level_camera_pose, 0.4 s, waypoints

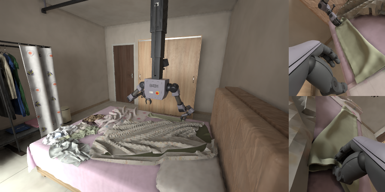R 642 885 1811, -4 100 2, -90 -5 44, 0, tips 17 46 119, 22 61 124, 5 60 124, -12 59 122, -31 60 109. L 80 689 2093, 8 99 13, -95 4 30, 50, tips 15 -14 125, 23 -79 126, 5 -79 125, -14 -79 122, -35 -79 110. Base. Camera 1380, 0 25 97, 100 -1 0
R661721703496600502410495544000t500500500i500500500m500500500r500500500l500500500 L520672773508599513405504530050t500500500i500500500m500500500r500500500l500500500 B500500500

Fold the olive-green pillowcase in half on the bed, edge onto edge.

R660721703495600502410495544000t502517492i499483495m500492498r500498500l500498500 Lt500501500l501501500
